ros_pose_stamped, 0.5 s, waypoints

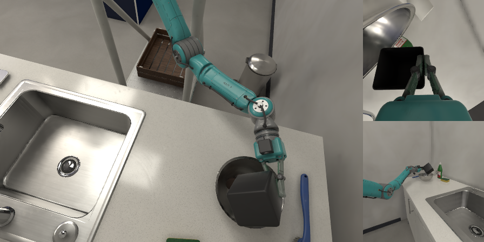R 1023 629 1069, 97 25 -2, -17 73 66, 2. Camera 1176 386 1575, -48 -8 -87, -26 96 6
pose: {position: {x: 1.0228, y: 0.6286, z: 1.0687}, orientation: {x: 0.166, y: 0.694, z: 0.328, w: 0.619}}
gripper: {position: 0.0020}

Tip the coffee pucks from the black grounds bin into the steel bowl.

pose: {position: {x: 1.0204, y: 0.6346, z: 1.0615}, orientation: {x: 0.138, y: 0.695, z: 0.306, w: 0.636}}
gripper: {position: 0.0000}
